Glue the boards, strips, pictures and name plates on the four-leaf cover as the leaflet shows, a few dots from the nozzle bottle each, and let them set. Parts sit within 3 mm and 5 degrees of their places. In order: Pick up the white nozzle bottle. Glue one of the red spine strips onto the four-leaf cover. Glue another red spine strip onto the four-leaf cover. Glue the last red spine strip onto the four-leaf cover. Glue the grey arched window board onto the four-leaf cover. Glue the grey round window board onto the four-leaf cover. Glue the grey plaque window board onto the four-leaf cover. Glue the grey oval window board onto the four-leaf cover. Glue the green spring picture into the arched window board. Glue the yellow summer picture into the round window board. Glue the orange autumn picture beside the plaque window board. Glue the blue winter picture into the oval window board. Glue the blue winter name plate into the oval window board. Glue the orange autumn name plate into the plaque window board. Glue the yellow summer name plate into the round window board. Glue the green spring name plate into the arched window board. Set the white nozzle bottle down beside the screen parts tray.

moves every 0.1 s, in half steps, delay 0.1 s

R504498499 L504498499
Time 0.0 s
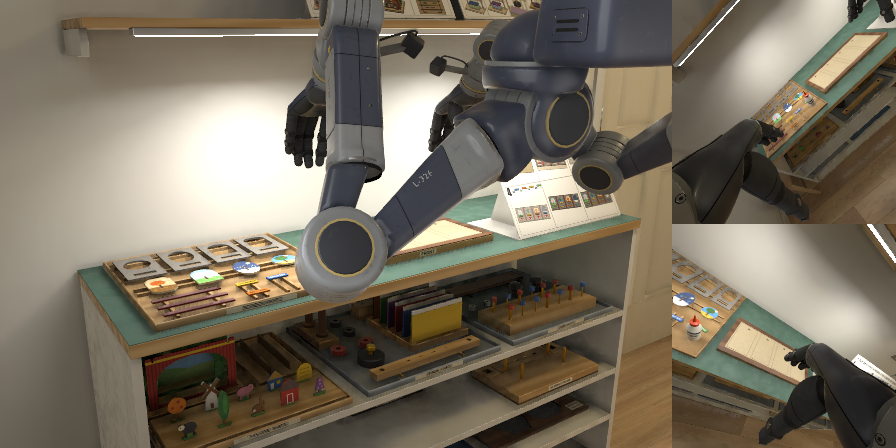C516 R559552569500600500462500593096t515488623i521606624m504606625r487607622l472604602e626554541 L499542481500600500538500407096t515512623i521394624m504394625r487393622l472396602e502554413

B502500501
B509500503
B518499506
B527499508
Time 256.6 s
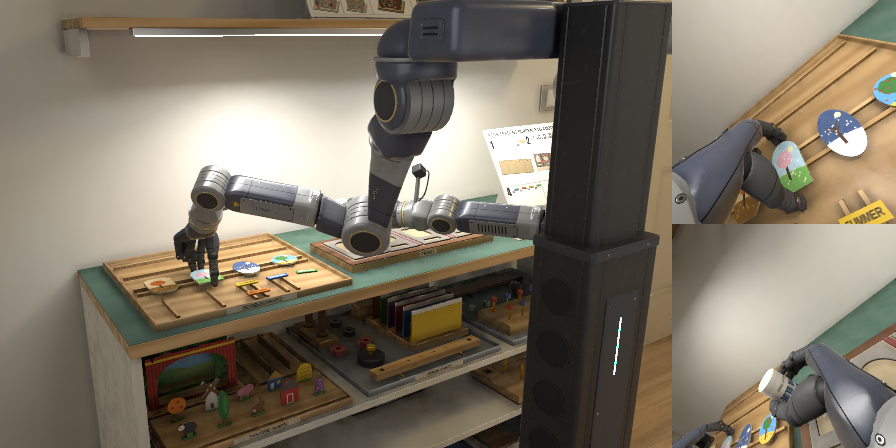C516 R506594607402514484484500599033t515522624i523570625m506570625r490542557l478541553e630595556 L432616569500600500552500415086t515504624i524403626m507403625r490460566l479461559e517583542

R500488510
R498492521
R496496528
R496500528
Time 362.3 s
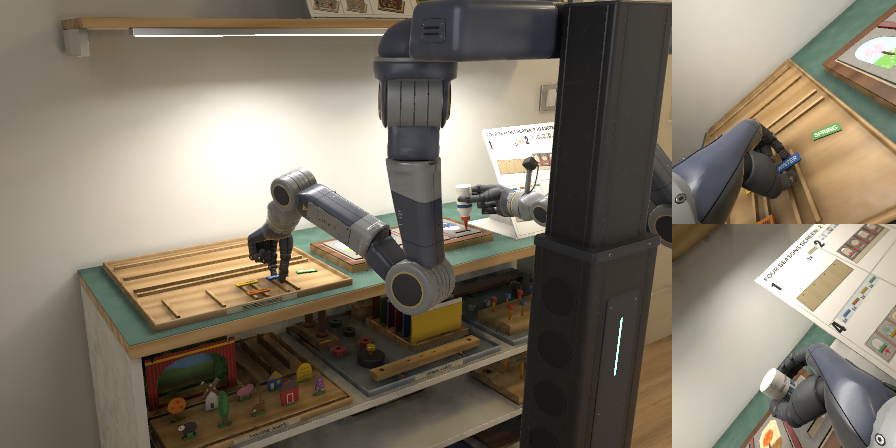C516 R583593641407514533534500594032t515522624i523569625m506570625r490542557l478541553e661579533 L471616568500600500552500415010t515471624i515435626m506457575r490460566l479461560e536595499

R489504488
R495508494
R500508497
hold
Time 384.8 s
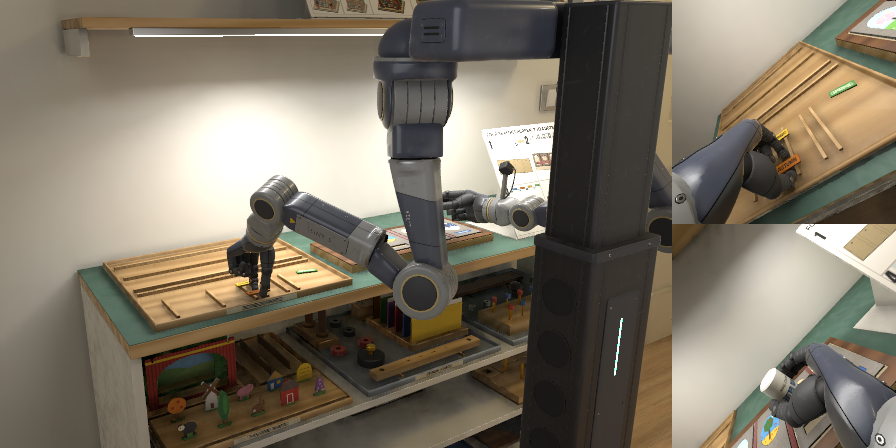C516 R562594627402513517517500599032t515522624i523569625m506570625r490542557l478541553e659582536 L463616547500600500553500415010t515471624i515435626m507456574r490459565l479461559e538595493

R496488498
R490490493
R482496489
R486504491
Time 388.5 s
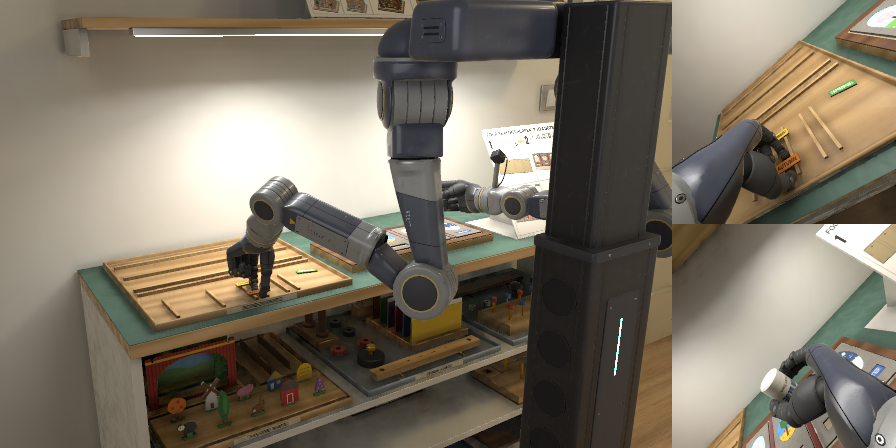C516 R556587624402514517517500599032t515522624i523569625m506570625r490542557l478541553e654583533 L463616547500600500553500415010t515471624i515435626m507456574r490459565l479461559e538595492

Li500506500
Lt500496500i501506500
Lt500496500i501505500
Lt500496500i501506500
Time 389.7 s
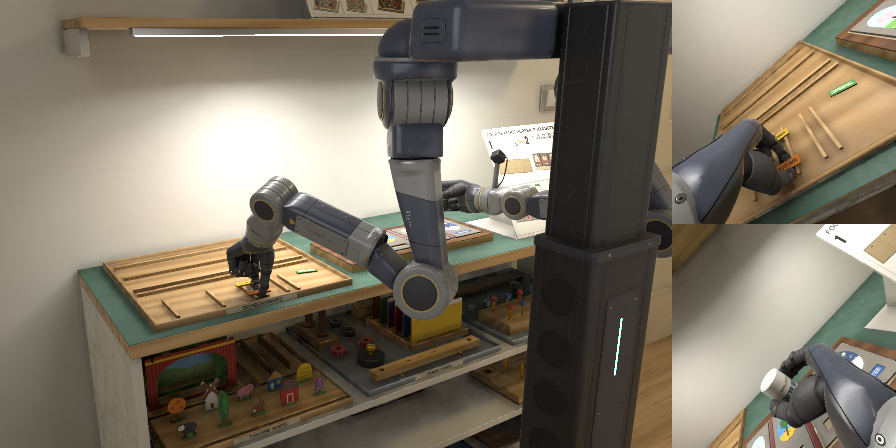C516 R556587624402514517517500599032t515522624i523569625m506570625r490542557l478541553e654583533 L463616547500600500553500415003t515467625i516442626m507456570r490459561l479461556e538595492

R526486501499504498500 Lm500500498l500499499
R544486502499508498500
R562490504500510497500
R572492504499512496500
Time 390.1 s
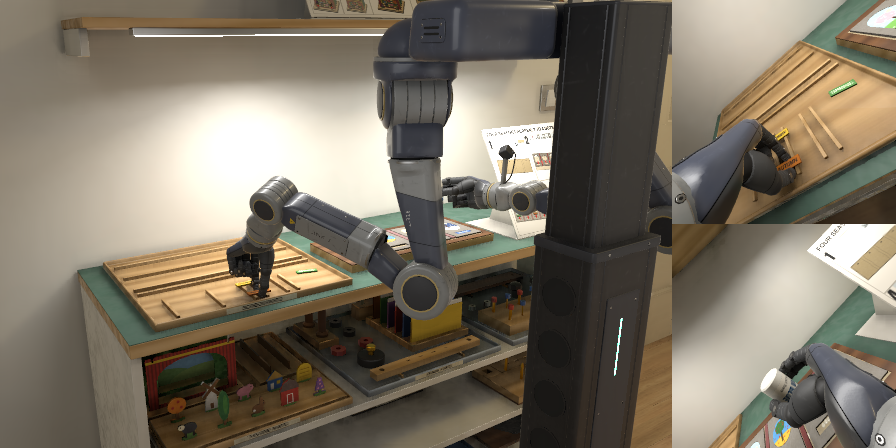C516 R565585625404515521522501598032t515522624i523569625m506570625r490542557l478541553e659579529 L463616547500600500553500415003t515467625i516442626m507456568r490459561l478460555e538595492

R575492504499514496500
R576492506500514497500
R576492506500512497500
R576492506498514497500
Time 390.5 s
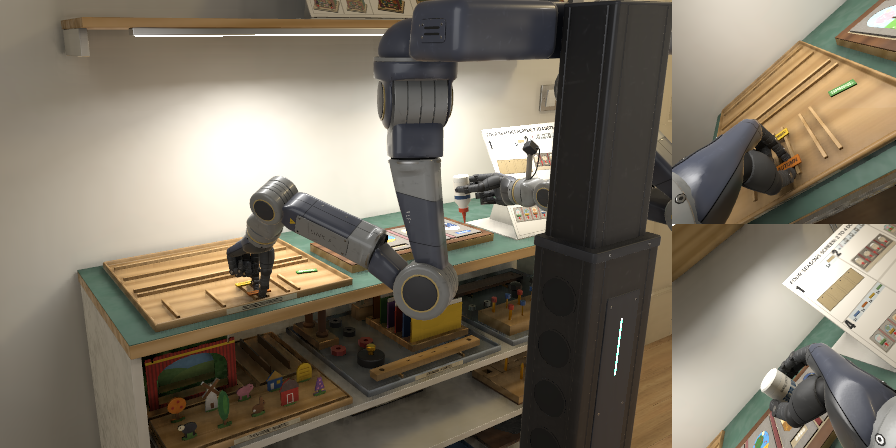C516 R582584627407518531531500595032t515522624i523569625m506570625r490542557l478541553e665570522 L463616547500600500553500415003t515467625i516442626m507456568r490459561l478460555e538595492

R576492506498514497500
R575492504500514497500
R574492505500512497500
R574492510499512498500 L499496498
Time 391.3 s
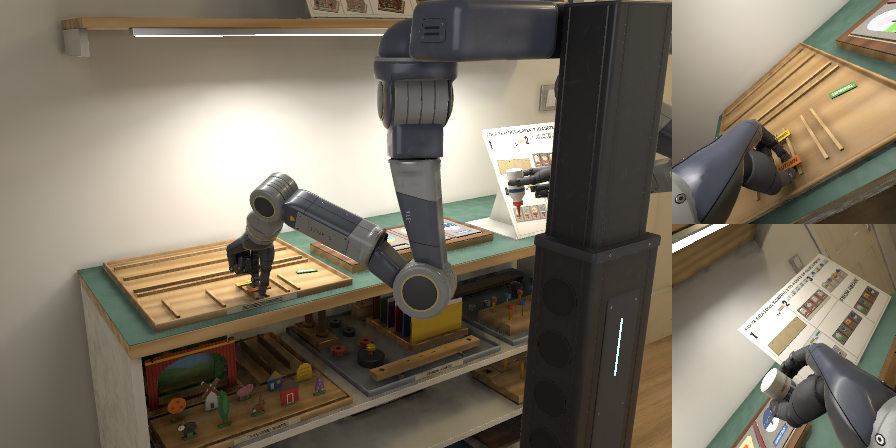C516 R616581632415522547549500587032t515522624i523569625m506570625r490542557l478541553e675553516 L463614547500600500553500415003t515467625i516442626m507456568r490459561l478460555e538595495

R570500520500510500500 L499478498
R564500520500510500500 L499480498
R556498516502510499500 L500484500
R544500512e502496499 L502488499
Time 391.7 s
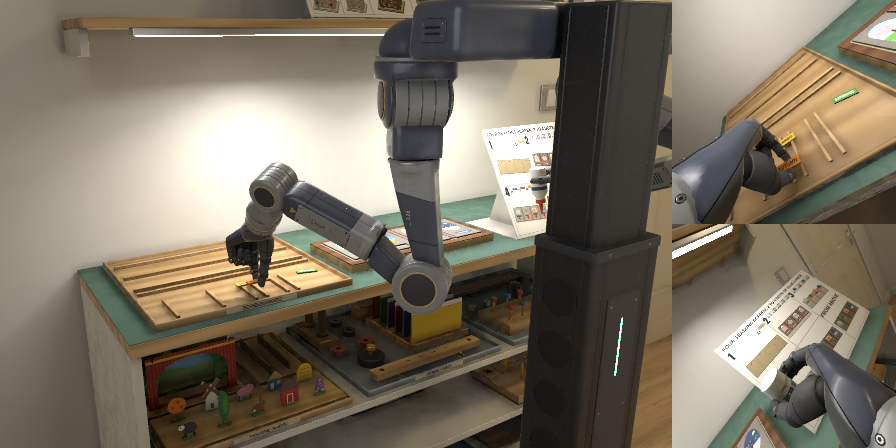C516 R630581637418523553554500584032t515522624i523569625m506570625r490542557l478541553e678548517 L463610547500600500553500415003t515467625i516442626m507456568r490459561l478460555e537595502

R532500509500504500500 L500490497
R515500504 L499494498499500498500
R504498499500502500500
R500498500
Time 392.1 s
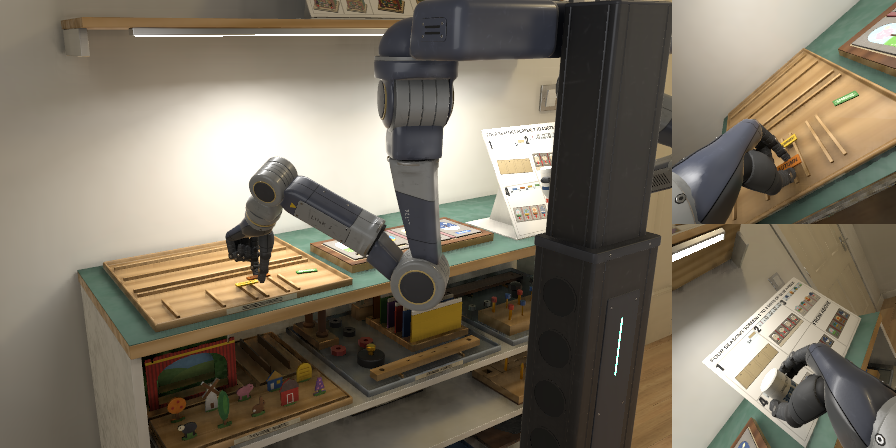C516 R635582638419523555556500583032t515522624i523569625m506570625r490542557l478541553e678548518 L463608547500600499553499415003t515467625i516442626m507456568r490459561l478460555e537595505

hold
hold
hold
L501498519
L503496540
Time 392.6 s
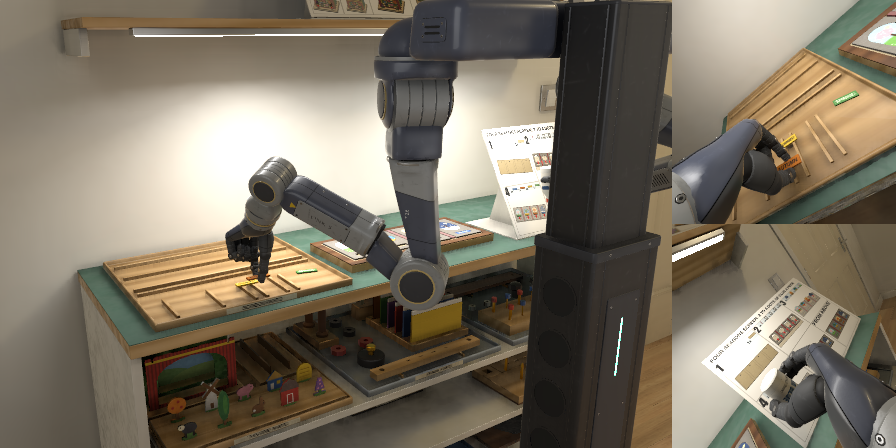C516 R635581639419523555556500583032t515522624i523569625m506570625r490542557l478541553e678548518 L463608547500600499553499415003t515467625i516442626m507456568r490459561l478460555e537595506

R499500498 L503492565501498502500
L508490581
L521492589
L535492588e509496528
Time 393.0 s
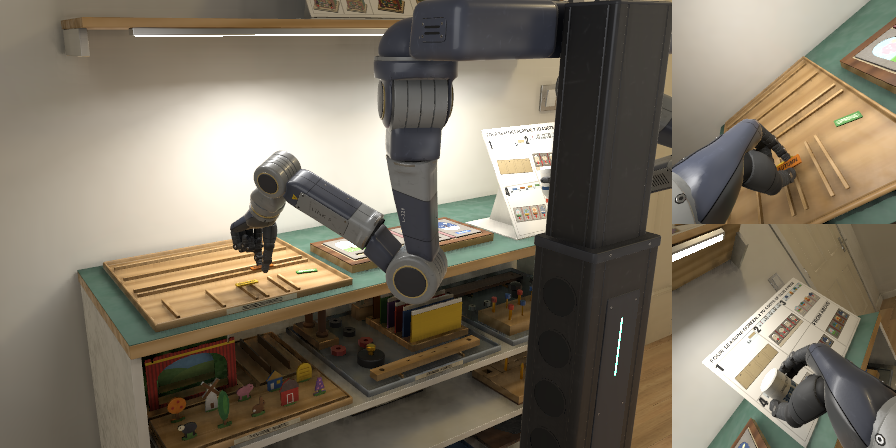C516 R634582639419523555556500583032t515522624i523569625m506570625r490542557l478541553e678548517 L464607563500600500554500416003t515467625i516442626m507456568r490459561l478460555e536594515

L551494582
L563496575
L567498570
L567498570
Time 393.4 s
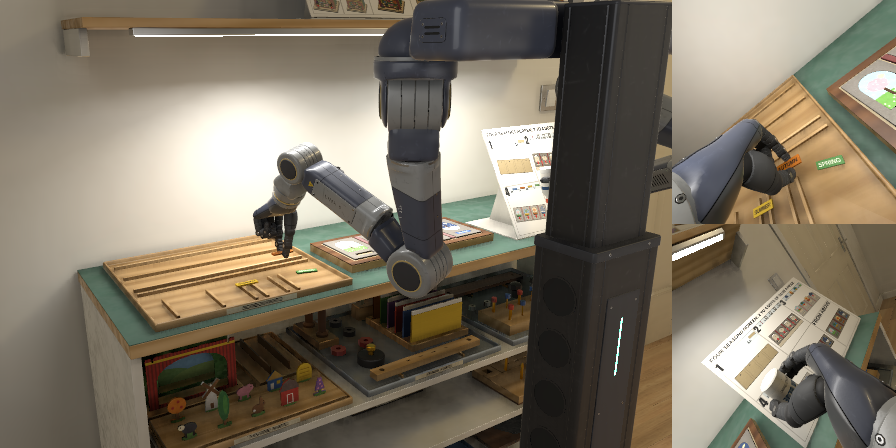C516 R634582639419523555556500583032t515522624i523569625m506570625r490542557l478541553e678548517 L475606579500600500554500416003t515467625i516442626m507456568r490459561l478460555e538594516

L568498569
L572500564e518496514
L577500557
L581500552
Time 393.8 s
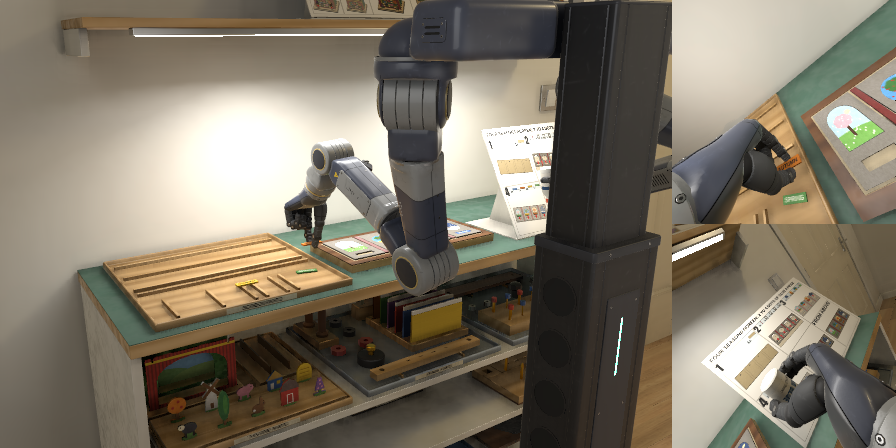C516 R634582639419523555556500583032t515522624i523569625m506570625r490542557l478541553e678548517 L492606596500600500554500416003t515467625i516442626m507456568r490459561l478460555e542593518

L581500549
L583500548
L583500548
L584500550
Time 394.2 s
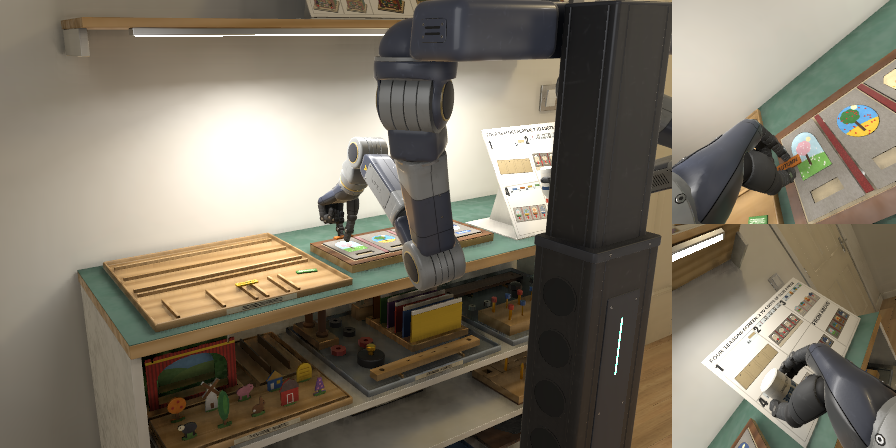C516 R635582639419523555556500583032t515522624i523569625m506570625r490542557l478541553e678548517 L511606608499600500554500416001t515466624i516444626m507456568r490459561l478460555e546592521

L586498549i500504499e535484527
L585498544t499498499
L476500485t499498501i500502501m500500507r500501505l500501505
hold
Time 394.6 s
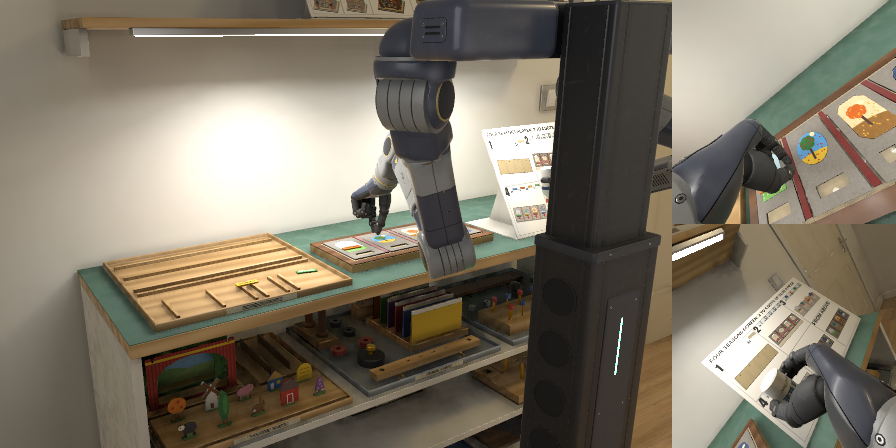C516 R635582639419523555556500583032t515522624i523569625m506570625r490542557l478541553e678548517 L528606617499600500553500415000t516462623i517448625m507456568r490459561l478460555e550590524

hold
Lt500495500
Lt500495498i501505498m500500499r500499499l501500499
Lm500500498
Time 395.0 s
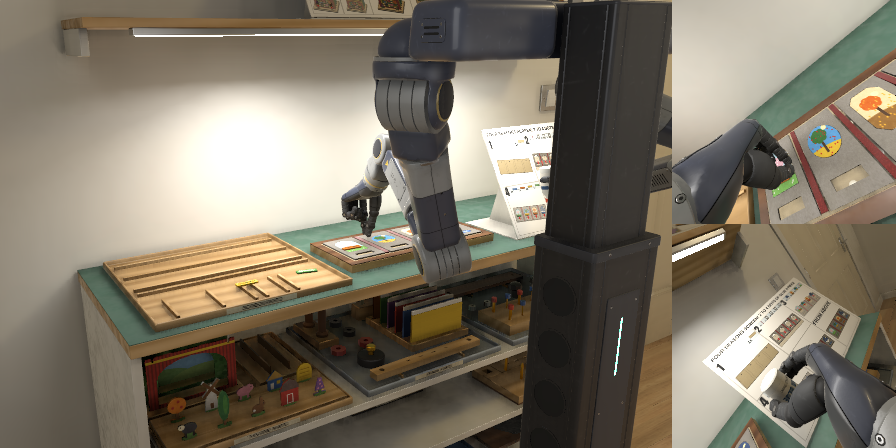C516 R634582638419523555556500583032t515522624i523569625m506570625r490542557l478541553e678548517 L520606613500600500554500416000t515460625i516448626m507456575r490460566l478461560e549591523

Lt500505501i499494502
Lt499523503i498477503
Lt499535502i497456501m500500501r500500501
Lt501539499i499455497l500500501
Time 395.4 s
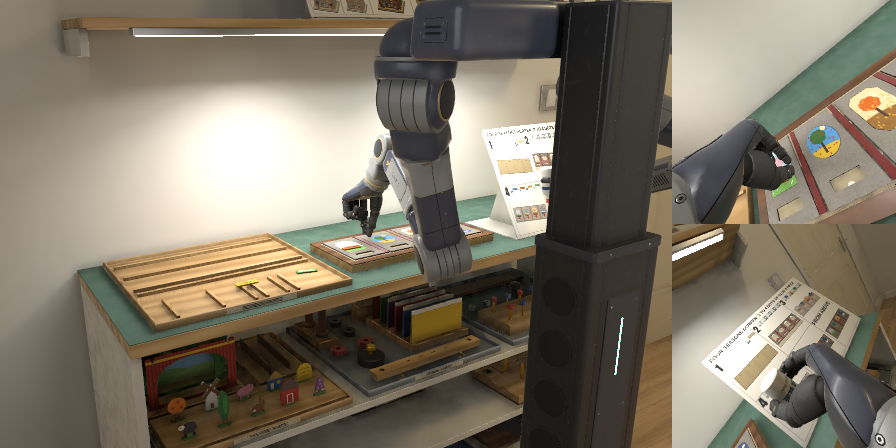C516 R635582639419523555556500583032t515522624i523569625m506570625r490542557l478541553e678548517 L520606613500600500554500416011t514472627i515435628m507456573r491459565l479461559e549591523

Lt501530497i500470496
Lt501519497i501485496
Lt500512497
hold
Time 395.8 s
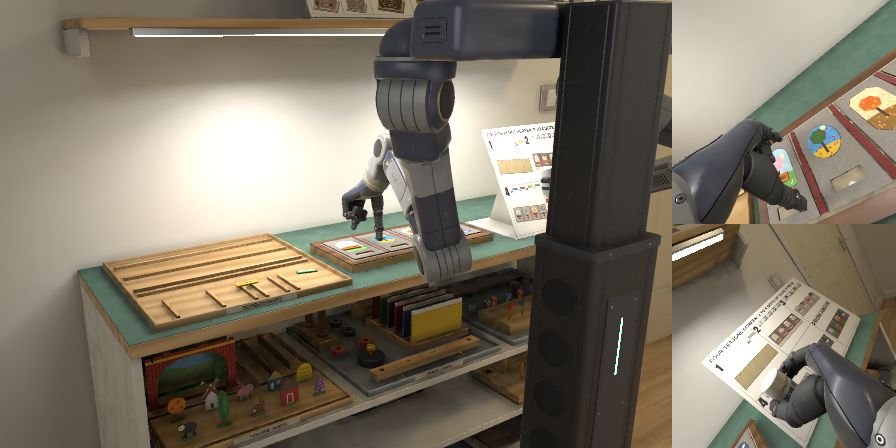C516 R635582639419523555556500583032t515522624i523569625m506570625r490542557l478541553e678548517 L520606613500600500554500416066t515508624i515398625m507456574r491459566l479461560e549591523

Lt500503499
hold
hold
L495500494t500491501i500504501
L487500490500502500500t500484501i500512501
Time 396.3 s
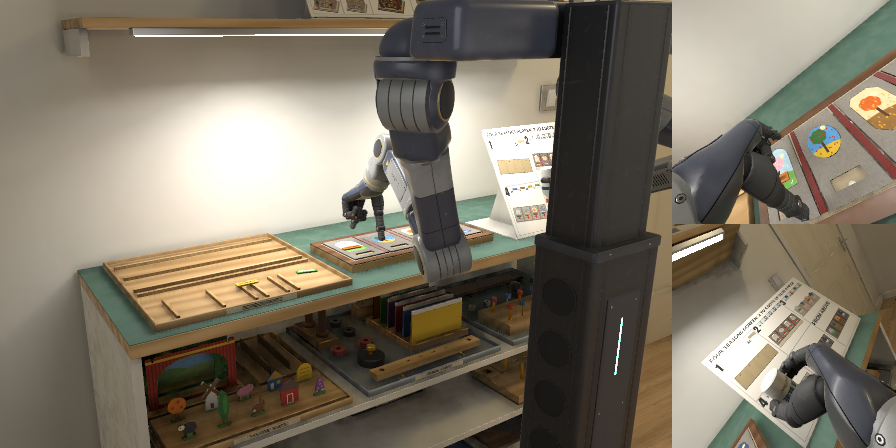C516 R635582639419523555556500583032t515522624i523569625m506570625r490542557l478541553e678548517 L520606613500600500554500416071t515512623i515396624m507456574r491459566l479461560e549591523

L481500484500504500500t500484499i500512501
L477502482500504500500t500488493i500508499
L476506481500506500500t500488486i500509490
L477508482502506499500t500490485i500511485
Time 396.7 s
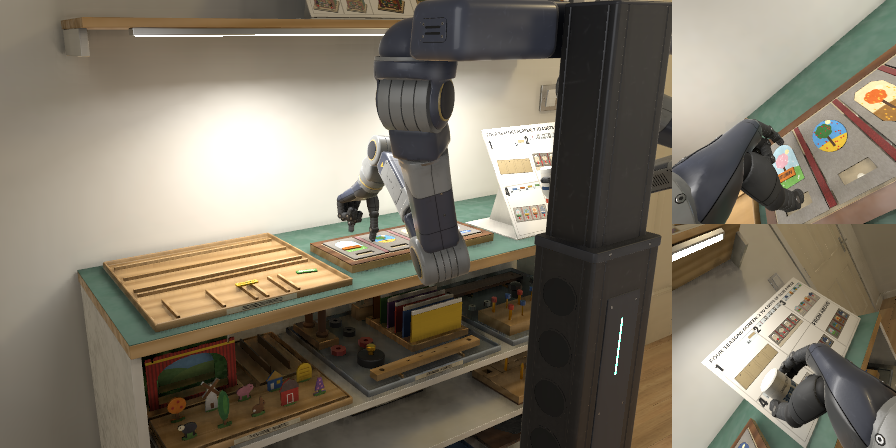C516 R634582639419523555556500583032t515522624i523569625m506570625r490542557l478541553e678548517 L515607610499600500551500414045t515493620i515410625m507456574r491459566l479461560e546592521

L478510484502504499500t501488489i501511484
L482512486500504500500t501488494i501509490
L490512490i502510496
L495510494i501509499
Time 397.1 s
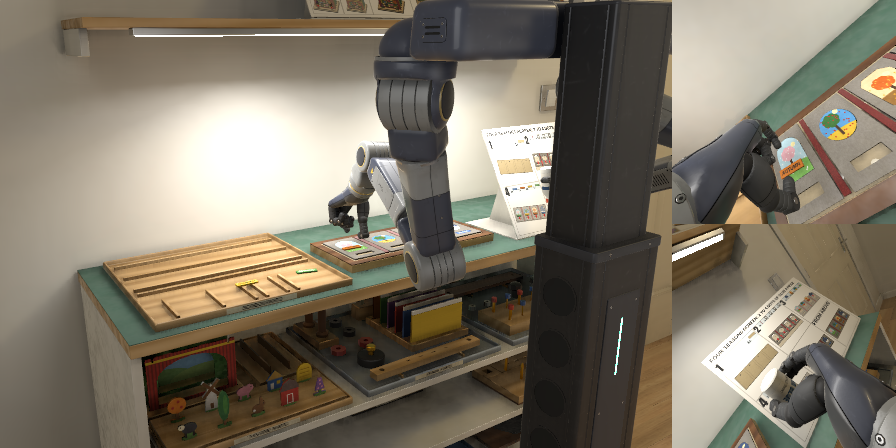C516 R635582639419523555556500583032t515522624i523569625m506570625r490542557l478541553e678548517 L511609607500600500548500412023t516478607i516424608m507456574r491459566l479461560e544593518

L496506495t501500500i501505500
Lt500501500i500504500
Lt500501500
Lt500498500i500502500
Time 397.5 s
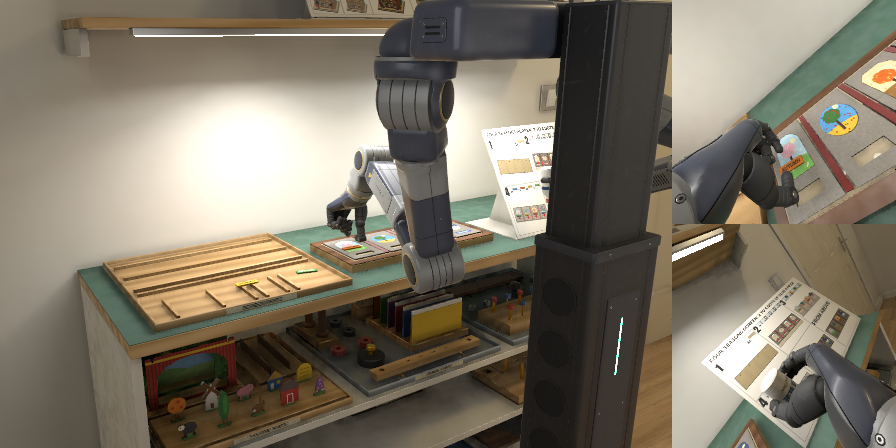C516 R635582639419523555556500583032t515522624i523569625m506570625r490542557l478541553e678548517 L511610607500600500548500412017t517476606i517432608m507456574r491459566l479461560e544593517

hold
Lt500498499i500503499m500500499r499500499l500500499
Lt500498500i500501500m500500501r499500500l500501500
Li500502499m500501500l500500499
Li500499500r500500501l500500501
Lt501499500
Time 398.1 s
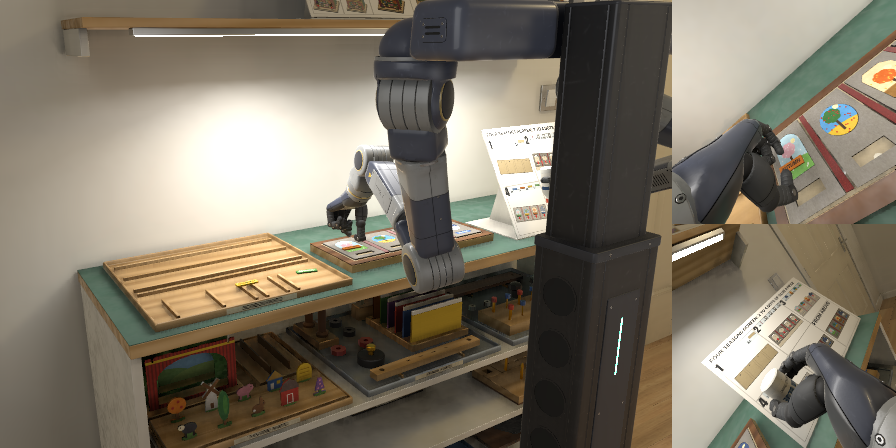C516 R635582639419523555556500583032t515522624i523569625m506570625r490542557l478541553e678548517 L511610607500600500548500412012t517473606i518435607m507457574r490460566l479461559e544593517

hold
L498500497
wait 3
L499506498
L498512497
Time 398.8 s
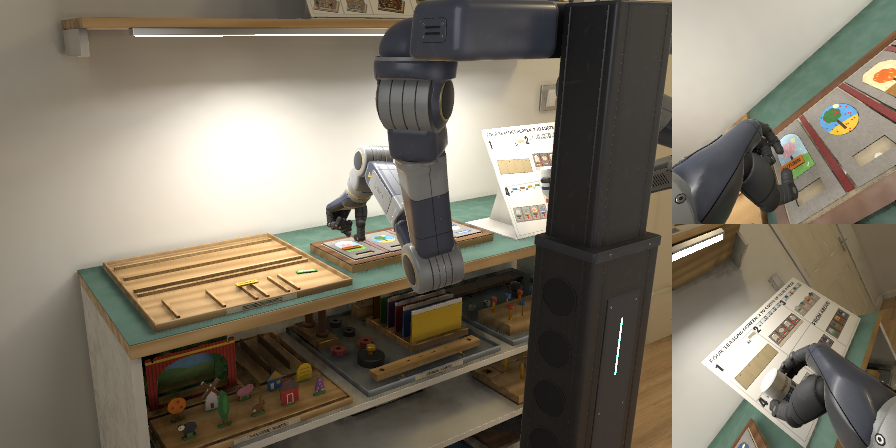C516 R635582639419523555556500583032t515522624i523569625m506570625r490542557l478541553e678548517 L511611607500600500548500412012t518472606i517434607m507457574r490460566l479461560e544593517

L499516496
L499514496
L499510498
L499508498
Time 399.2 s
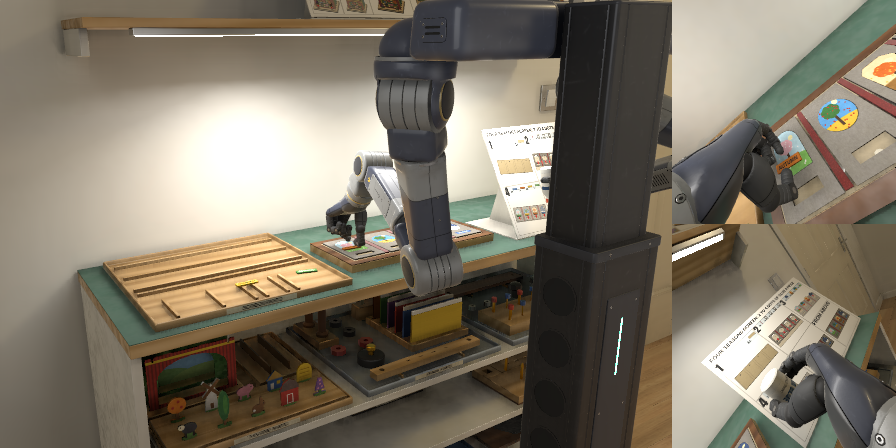C516 R635582639419523555556500583032t515522624i523569625m506570625r490542557l478541553e678548517 L511614606500600500548500412012t518472606i517434607m507457574r490460566l479461560e543594515

L499508498
hold
L499502498
hold
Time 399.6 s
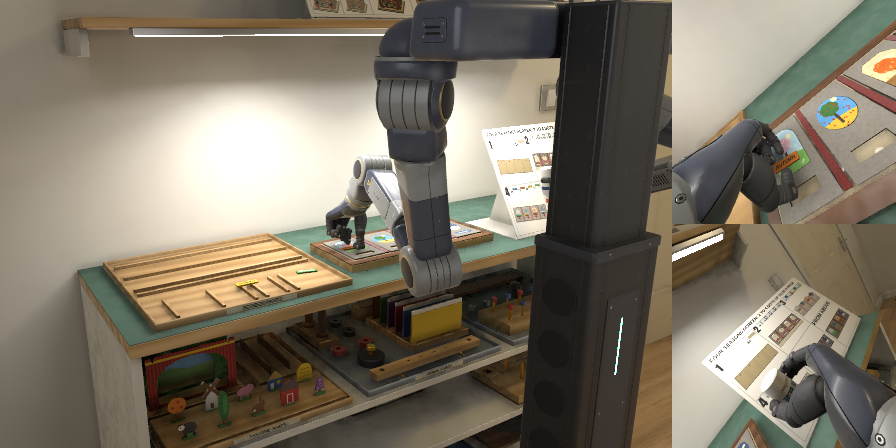C516 R635582639419523555556500583032t515522624i523569625m506570625r490542557l478541553e678548517 L510615607500600500548500412012t518472606i517434607m507457574r490460566l479461560e542594514

hold
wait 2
L499500496
hold
L499502498
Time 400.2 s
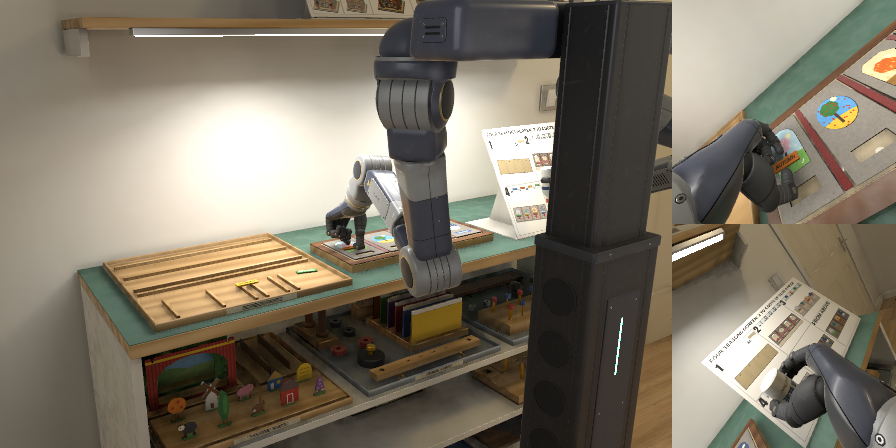C516 R635582639419523555556500583032t515522624i523569625m506570625r490542557l478541553e678548517 L510616606500600500548500412012t518472606i517434607m507457574r490460566l479461560e542594514

hold
L499502498
L500502497
L500502497
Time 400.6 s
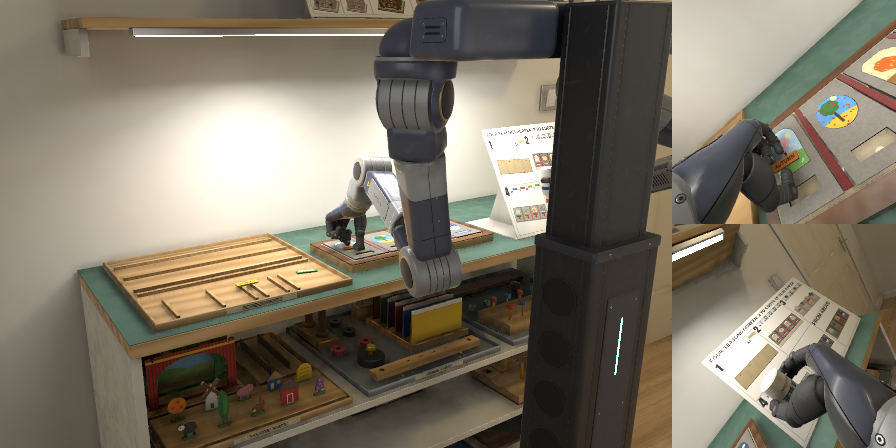C516 R635582639419523555556500583032t515522624i523569625m506570625r490542557l478541553e678548517 L510616607500600500548500412012t518472606i517434607m507457574r490460566l479461560e542594514

L499502498
L499502498
L499502498
hold
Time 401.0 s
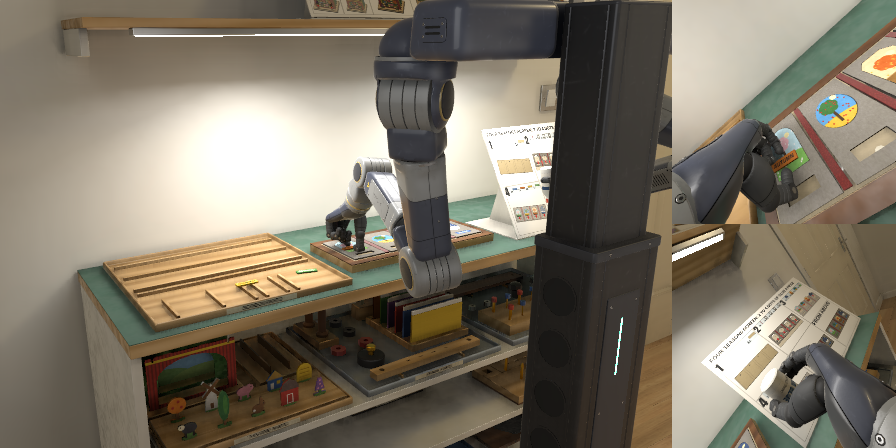C516 R635582639419523555556500583032t515522624i523569625m506570625r490542557l478541553e678548517 L510617607500600500548500412012t518472606i518434607m507457574r490460566l479461560e542594514

hold
Lt500495500i500504501
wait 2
Li501505500
Lt500499500
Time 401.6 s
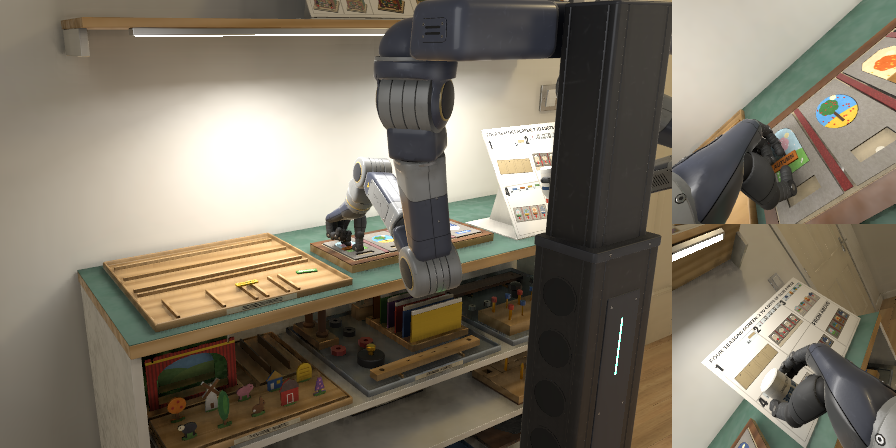C516 R635582639419523555556500583032t515522624i523569625m506570625r490542557l478541553e678548517 L510617607500600500548500412005t518468606i518438608m507457574r490460566l479461560e542594514

Lt500499500i501505500
Lt500498500i500504500
Lt500501500i499500500
Lt500498499i500502499m500499499r500500498l500500498
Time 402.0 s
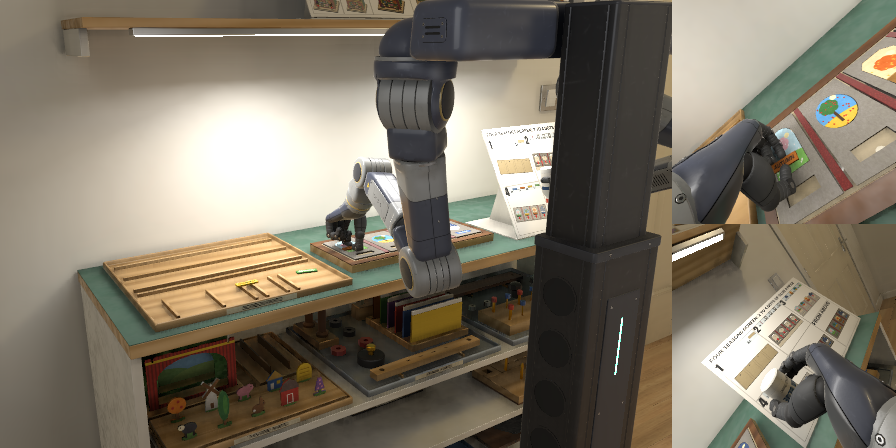C516 R635582639419523555556500583032t515522624i523569625m506570625r490542557l478541553e678548517 L510617607500600500548500412002t518467606i518442608m507457574r490460566l479461560e542594514

Lt500497498m500500497r500500497l501500497
Li500503499
Li501504499m500500497r500500497l501499497
Lm500500497r500500497
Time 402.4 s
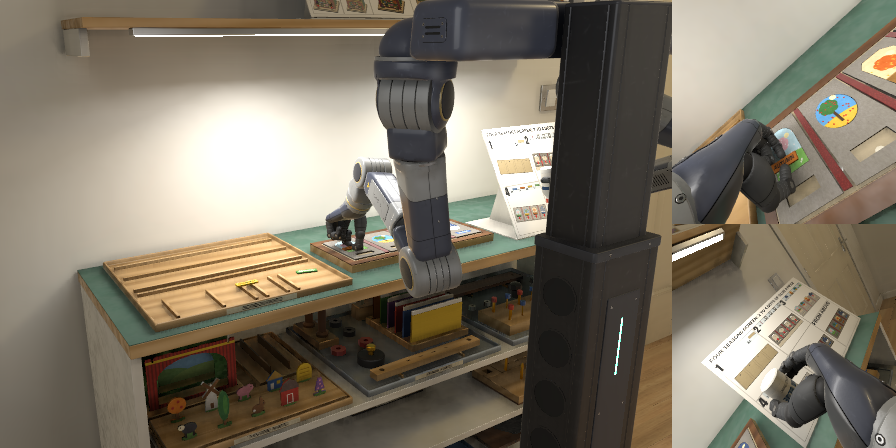C516 R635582639419523555556500583032t515522624i523569625m506570625r490542557l478541553e678548517 L510617607500600500548500412002t518466606i518442607m507457571r490460563l479461557e542594514

Lm500500497l500500498
Lt500497499m500500497r500500497l500500498
L500502497
Lm500500497r500499497l500499498
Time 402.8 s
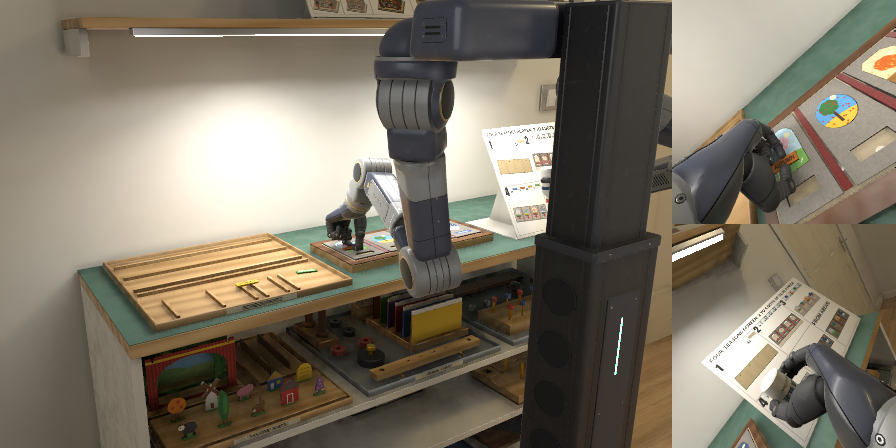C516 R635582639419523555556500583032t515522624i523569625m506570625r490542557l478541553e678548517 L510617607500600500548500412002t518466606i519442608m507457568r490460561l479460555e542594514

hold
L499496498
L499490498m500499499r500499499l500499499
L506486501
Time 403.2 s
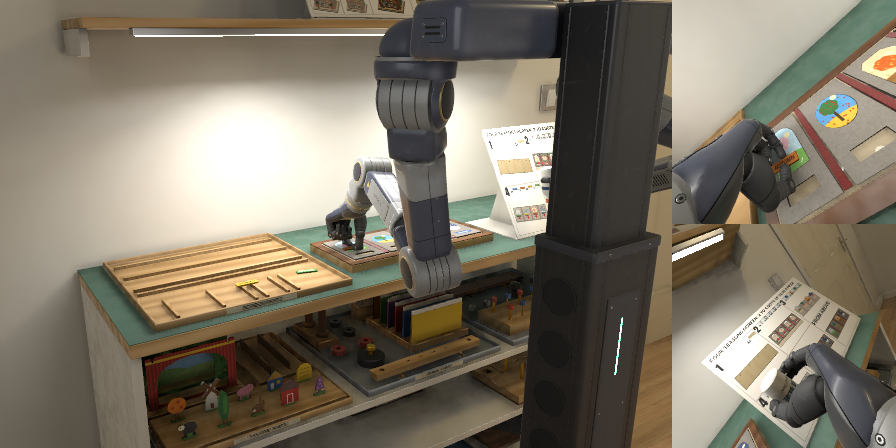C516 R635582639419523555556500583032t515522624i523569625m506570625r490542557l478541553e678548517 L510616607500600500548500412002t518466606i519442608m507456565r490459558l478459553e542594514

L516488505
L531492515t500496498i500504498
L547496523
L557496527
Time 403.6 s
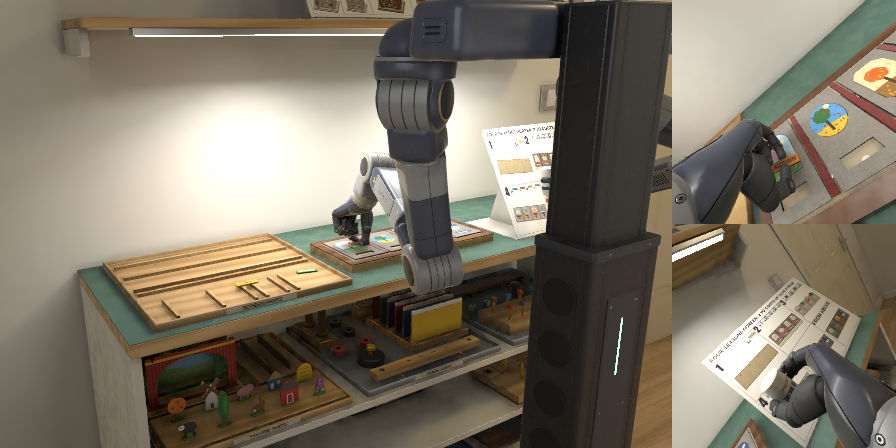C516 R634582639419523555556500583032t515522624i523569625m506570625r490542557l478541553e678548517 L515614609500600500548500412002t517466606i518442608m507456564r490458557l478458552e543594515

L565498527
L569498526500498500500
L569500523
L571500522502496499500
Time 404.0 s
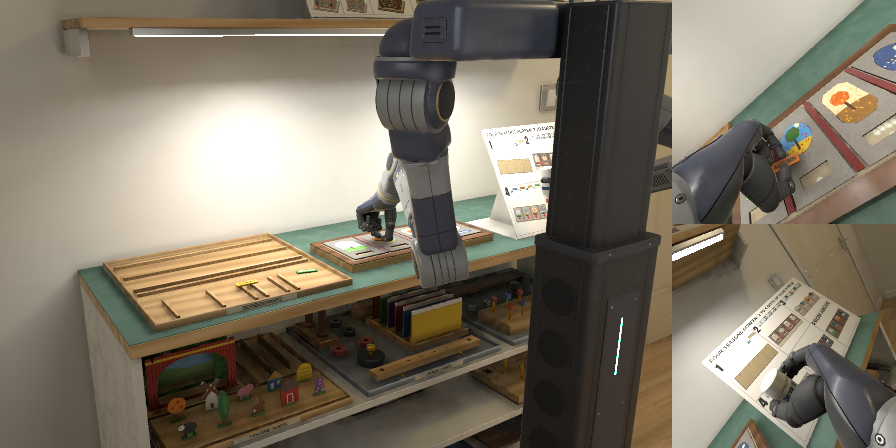C516 R635582639419523555556500583032t515522624i523569625m506570625r490542557l478541553e678548517 L532614616499600500549500413002t517466606i518442608m507456564r490458557l478458552e548592520

L570498520502496499500
L570498520500496500500e533486518
L571500519500496500500
L569502519
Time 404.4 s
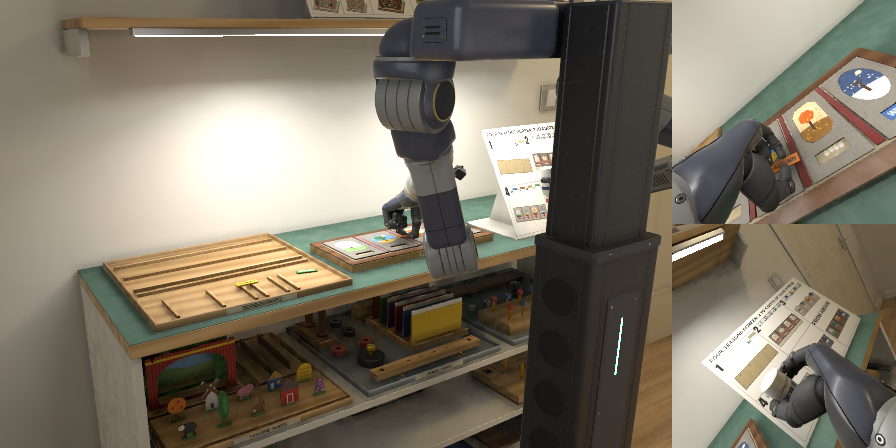C516 R635582639419523555556500583032t515522624i523569625m506570625r490542557l478541553e678548517 L546614621500600500552500414002t517466606i518442608m507456564r490458557l478458552e553590523

L559504516500498500500
L547504513
L536504508
L522504503
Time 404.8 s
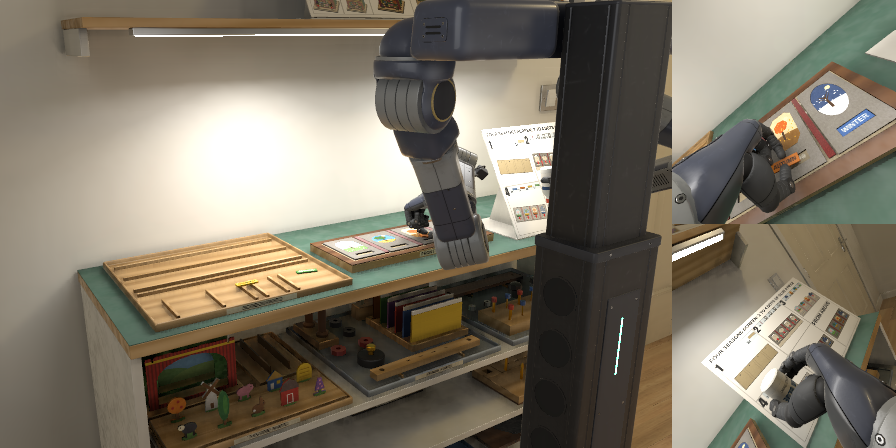C516 R635582639419523555556500583032t515522624i523569625m506570625r490542557l478541553e678548517 L558615624499600500553500415002t517466606i518442608m507456564r490458557l478458552e558587527

L508502501
hold
L499498498
hold
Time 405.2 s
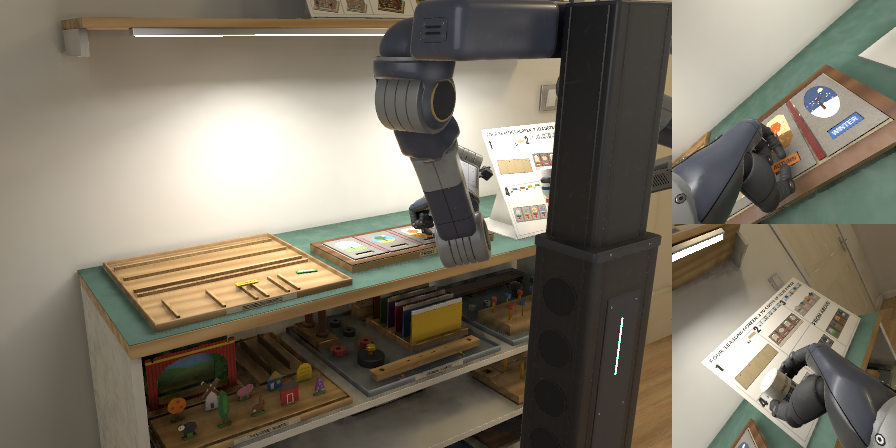C516 R635582639419523555556500583032t515522624i523569625m506570625r490542557l478541553e678548517 L560616625500600500553500415002t517466606i518442608m507456564r490458557l478458552e559586528

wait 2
L499502498500498500500
hold
L500500497500498500500
L500500497
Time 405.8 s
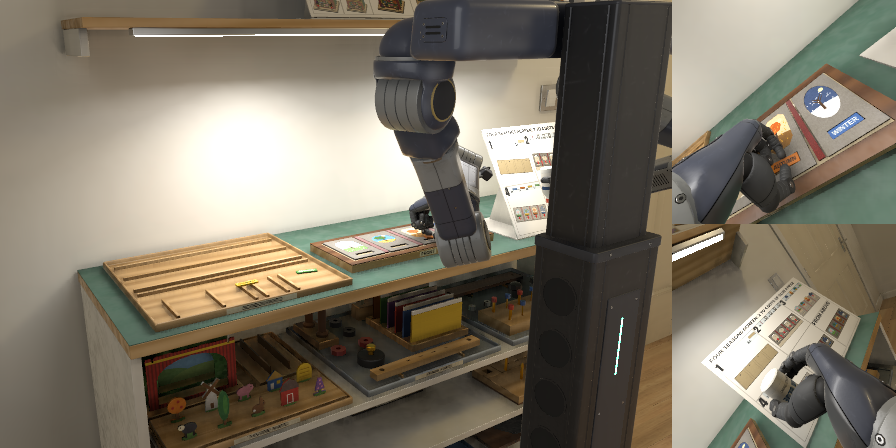C516 R635582639419523555556500583032t515522624i523569625m506570625r490542557l478541553e678548517 L560616625500600500554500416002t517466606i518442608m507456564r490458557l478458552e559586528

hold
hold
Lt501497499
Lt500499500i500501500
Lt500501500i500499500
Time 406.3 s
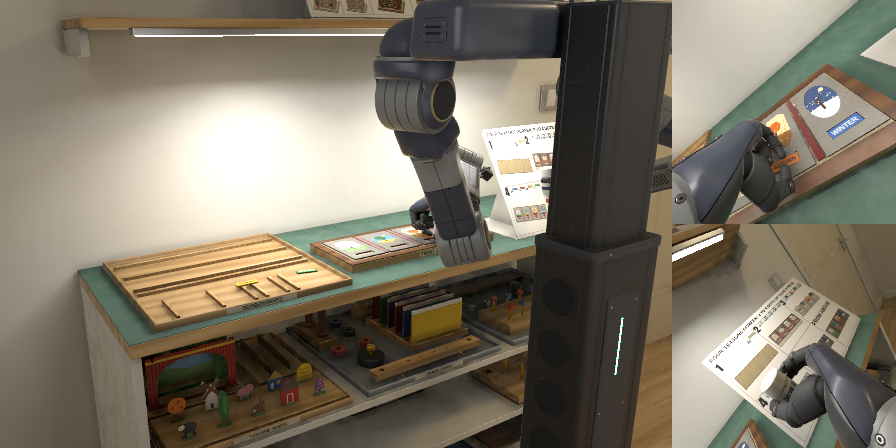C516 R635582639419523555556500583032t515522624i523569625m506570625r490542557l478541553e678548517 L560616625500600500554500416002t517467607i518442608m507456564r490458557l478458552e559586528

Lt500502500i500497500
Lt500504501i500496500
Lt500505501i499493500m500501503r500500502l500501502
Lt500503500m500500506r500503503l500502503
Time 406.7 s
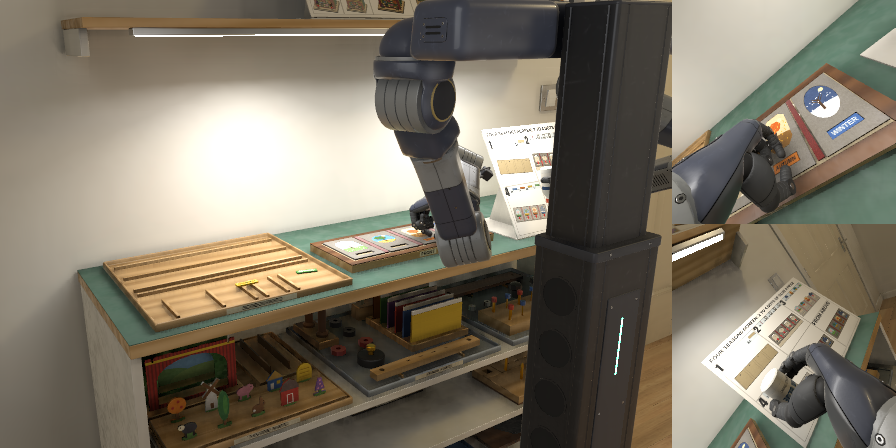C516 R635582639419523555556500583032t515522624i523569625m506570625r490542557l478541553e678548517 L560616625500600500554500416007t517469607i518439608m507456564r490458558l478458552e559586528

Lm500501507r500501506l500501502
Lm500500506l501502503
Lm499500504l501501503
Lr500500502
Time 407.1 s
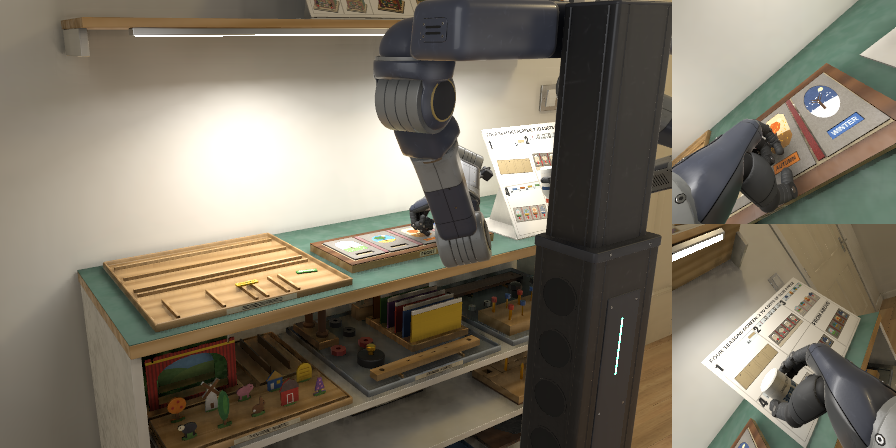C516 R635582639419523555556500583032t515522624i523569625m506570625r490542557l478541553e678548517 L560616625500600500554500416011t517471607i517435608m507457571r490460563l478460555e559586528

Lr500500502l500500502
Lm500500501l500500502
hold
Lr500500501
hold
L500498497
L502496493
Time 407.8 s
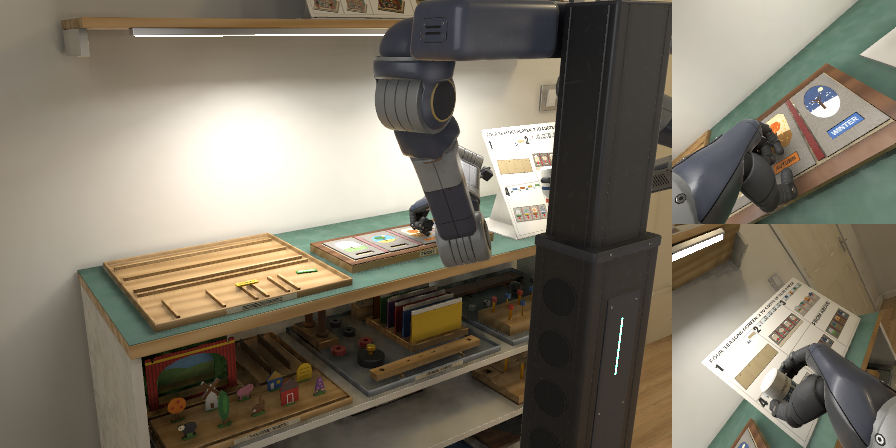C516 R635582639419523555556500583032t515522624i523569625m506570625r490542557l478541553e678548517 L561616625500600500554500416011t517472607i517434608m506457574r490459566l479461559e559586528

L503494490
L504496489
L506498488
L508498487
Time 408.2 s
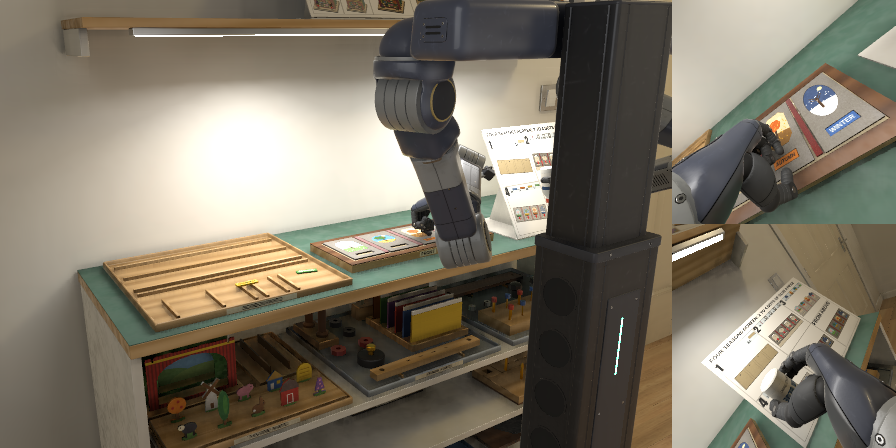C516 R635582639419523555556500583032t515522624i523569625m506570625r490542557l478541553e678548517 L562616623500600500554500416011t517472607i517434608m506457574r490459566l479461559e559587526

L506500488
L503502490
L502502493
L501502494
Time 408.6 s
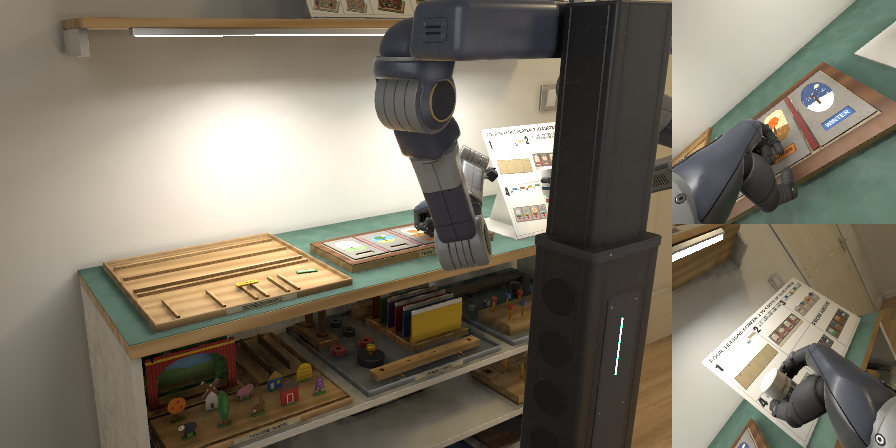C516 R635582639419523555556500583032t515522624i523569625m506570625r490542557l478541553e678548517 L563616621500600500554500416011t517472607i517434608m506457574r490459566l479461559e559587525

hold
L500500497
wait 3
L499500498
L499502498
L499502498
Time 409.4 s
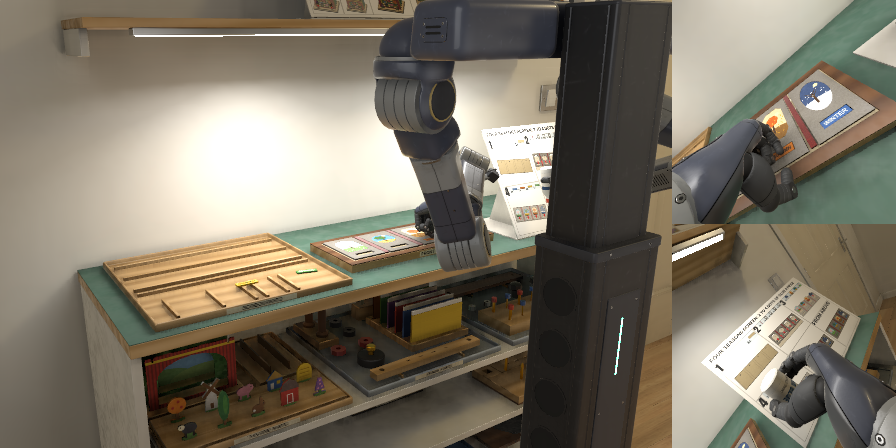C516 R635582639419523555556500583032t515522624i523569625m506570625r490542557l478541553e678548517 L563617621500600500554500416011t517472607i517434608m506457574r490459566l479461559e558587525

L499504498
hold
hold
hold
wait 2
